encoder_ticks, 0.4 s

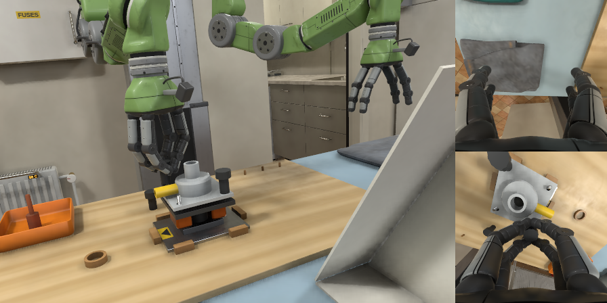R joints -3 -9 77 32 136 126 -157, 533 -176 123, 0 0 -100, 44 -90 0, 0, tips 19 -5 147, 18 6 147, -18 5 146, -18 -6 146. L joints 25 -8 68 51 122 145 -173, 478 386 153, 0 0 -100, 0 -100 0, 126, tips 18 74 147, 18 -74 147, -18 -74 147, -18 74 147. Torso joints 811. Base. Camera 1091 -290 280, -89 38 -25, 41 91 -9
2018,1950,2927,2416,3595,3477,257,0,19,-5,147,18,6,147,-18,5,146,-18,-6,146,2337,1960,2818,2634,3437,3700,76,126,18,74,147,18,-74,147,-18,-74,147,-18,74,147,811,0,0,2048

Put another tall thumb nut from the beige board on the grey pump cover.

2018,1952,2913,2420,3603,3463,266,0,19,2,144,18,-4,142,-18,-5,142,-18,3,142,2337,1960,2819,2634,3437,3700,75,126,18,74,147,18,-74,147,-18,-74,147,-18,74,147,811,0,0,2048
